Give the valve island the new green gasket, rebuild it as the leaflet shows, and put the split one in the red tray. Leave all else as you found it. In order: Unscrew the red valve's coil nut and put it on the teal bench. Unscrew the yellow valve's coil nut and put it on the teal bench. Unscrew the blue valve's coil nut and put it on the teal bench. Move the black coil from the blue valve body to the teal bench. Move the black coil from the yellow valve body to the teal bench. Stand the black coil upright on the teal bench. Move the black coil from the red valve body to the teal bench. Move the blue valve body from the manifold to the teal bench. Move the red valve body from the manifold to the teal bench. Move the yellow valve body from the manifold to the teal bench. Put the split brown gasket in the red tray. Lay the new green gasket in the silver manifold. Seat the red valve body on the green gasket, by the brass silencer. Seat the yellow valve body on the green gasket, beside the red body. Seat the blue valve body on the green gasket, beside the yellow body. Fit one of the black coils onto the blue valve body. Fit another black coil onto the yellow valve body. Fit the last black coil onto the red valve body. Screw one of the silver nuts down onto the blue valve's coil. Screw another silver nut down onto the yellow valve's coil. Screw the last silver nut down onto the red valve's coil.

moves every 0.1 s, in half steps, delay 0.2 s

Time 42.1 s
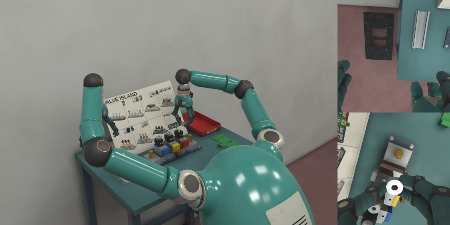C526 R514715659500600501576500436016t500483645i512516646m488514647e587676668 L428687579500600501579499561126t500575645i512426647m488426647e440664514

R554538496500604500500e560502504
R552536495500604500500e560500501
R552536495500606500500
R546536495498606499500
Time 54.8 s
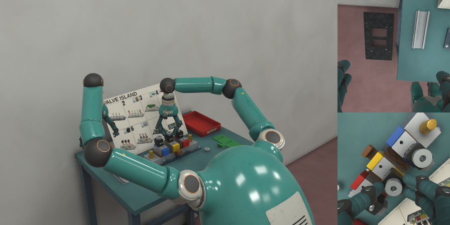C526 R495721651500600500406500535028t500477646i512522647m488522647e568670659 L428687579500600501579499561126t500575645i512426647m488426647e440664514

R500500500500610500500
R500500500500610500500e503478487
R500500500500612500500
R500500500500612500500
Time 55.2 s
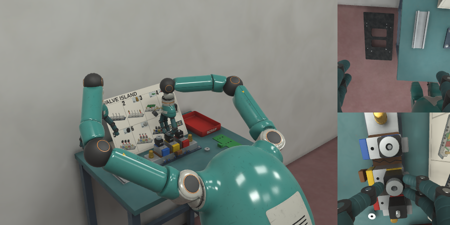C526 R495721651500600500453500588028t500477646i512522647m488522647e569667658 L428687579500600501579499561126t500575645i512426647m488426647e440664514

R500500500500610500500
R500500500500610500500
R500500500498604499500
R500500500500566500500
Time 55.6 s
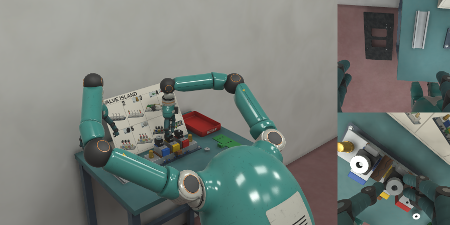C526 R495721651500600500534500594028t500477646i512522647m488522647e569663655 L428687579500600501579499561126t500575645i512426647m488426647e440664514

R500500500500524500500
hold
hold
R500500500500498500500t500505500i500496500m500495500
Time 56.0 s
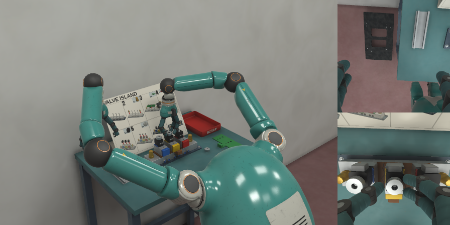C526 R495721651500600500575500566028t500477646i512522647m488522647e569661654 L428687579500600501579499561126t500575645i512426647m488426647e440664514

R500500500500496500500t500506500i500495500
R500500500500494500500t500506500i500495500m500495500
R500500500500494500500t500502500i500495500m500495500
Rt500504498i500497499m500497499
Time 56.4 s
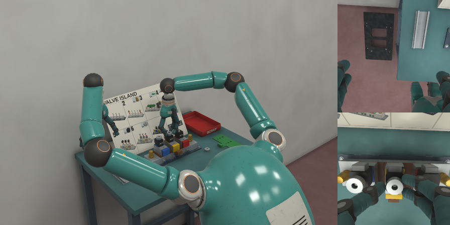C526 R495721651500600500574500567022t500480646i512519647m488519647e569662654 L428687579500600501579499561126t500575645i512426647m488426647e440664514

R500500500500496500500t500511495i500493497m500493497
R500500500500488500500t500516493i500489495m500489495
R500500500500480500500t500514494i500491496m500491496
R500500500500462500500t500511496i500493497m500493497
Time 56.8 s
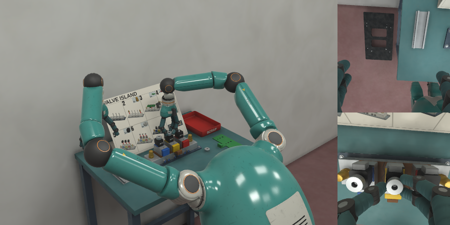C526 R495721651500600500572500570018t500482645i512517647m488516647e569662654 L428687579500600501579499561126t500575645i512426647m488426647e440664514

R500498500500442500500i500493498m500494498
R500498500500418500500
R500498500500400500500m500493498
R499498502502392501500e499516510
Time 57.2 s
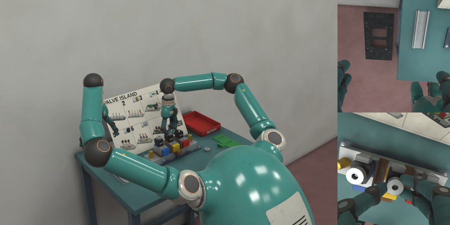C526 R495721651500600500542500591017t500483645i512517646m488516646e569665656 L428687579500600501579499561126t500575645i512426647m488426647e440664514

R499498502500388503500t500512496i500491497m500491497
R499498502499388502500t500514494i500490496m500490496e498516509
R497498500500388500500t500515494i500489496m500489496
R497498500500388500500
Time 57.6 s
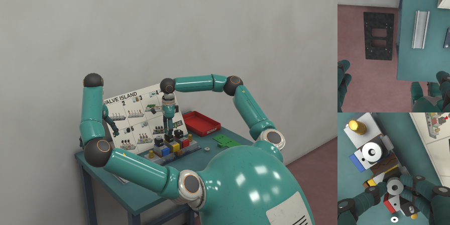C526 R495721651500600500463500593017t500483645i512517646m488516646e569669659 L428687579500600501579499561126t500575645i512426647m488426647e440664514

R497498500500388500500e496516507
R497498497499390502500
R497498497500388503500
R497498497502388501500e496514505
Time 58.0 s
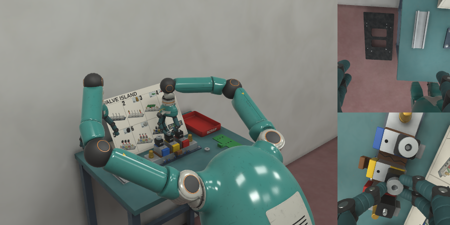C526 R495721651500600500411501545016t500483645i512516646m488515646e568672660 L428687579500600501579499561126t500575645i512426647m488426647e440664514

R497498497500388500500
R495498496500388500500e493512502
R498498496500388500500
R498498496500388500500
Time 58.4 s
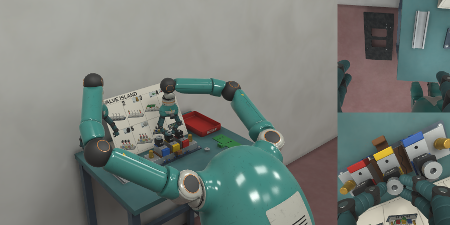C526 R495721651500600500411500455016t500483645i512516646m488515646e567677662 L428687579500600501579499561126t500575645i512426647m488426647e440664514

R498498496499388502500e495512503
R500498494499388502500
R500498494500388500500
R500498494500388500500e496510502
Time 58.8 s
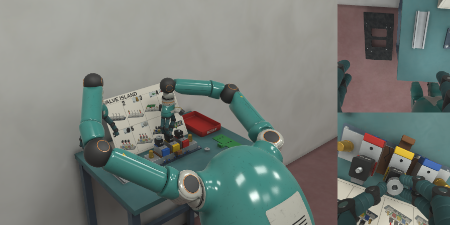C526 R495721651500600500473500404016t500483645i512516646m488515646e566680663 L428687579500600501579499561126t500575645i512426647m488426647e440664514

R501498496500388500500
R501498496502388501500e499506502
R501498496500388500500e503490497
R503498497500388500500
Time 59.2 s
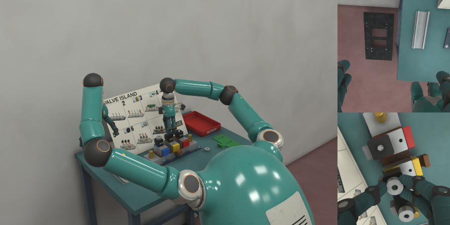C526 R494721651500600500553500415016t500483645i512516646m488515646e565682663 L428687579500600501579499561126t500575645i512426647m488426647e440664514

R503498497500396500500
R503498497500434500500
R501498498500476500500
hold
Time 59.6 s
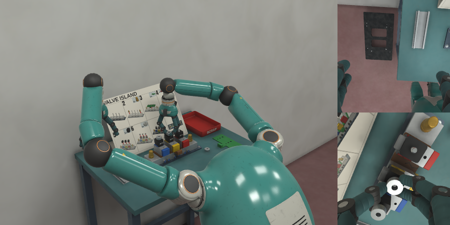C526 R494721651500600500596500471016t500483645i512516646m488515646e565683663 L428687579500600501579499561126t500575645i512426647m488426647e440664514

hold
R503498500500506500500t500512495i500493497m500493497e504490498
R503498500500516500500t500504498i500497499m500497499
R503498500500544500500t500499500i500501500m500501500
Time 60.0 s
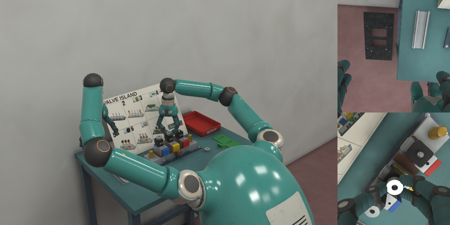C526 R494721651500600500598500481016t500483645i512516646m488515646e565683663 L428687579500600501579499561126t500575645i512426647m488426647e440664514

R501498498500572500500t500498500i500502500m500502500
R501498498500594497500t500498500i500504500m500503500e500486494
R501500498498604499500t500498500m500503500
R501500498500610500500m500503500e505484497
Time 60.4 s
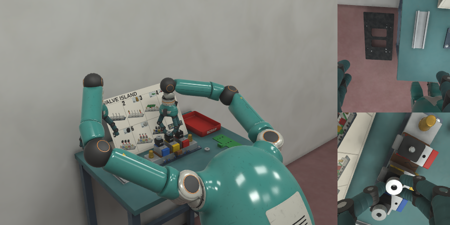C526 R495721651499600500588501452020t500480646i512517646m488517646e566682663 L428687579500600501579499561126t500575645i512426647m488426647e440664514

R500502500500612500500t500499499
R500500500500612500500e502484494
R500502500498610499500
R500500500498610499500e501482493
